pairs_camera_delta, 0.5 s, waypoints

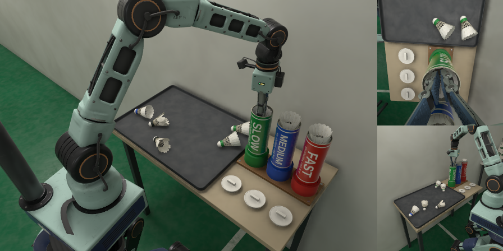R 237 -33 958, 7 75 66, 42 -62 66, 6. Camera 845, -6 -75 -66

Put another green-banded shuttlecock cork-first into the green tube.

position x=+0 y=+3 z=+3 grip=+2
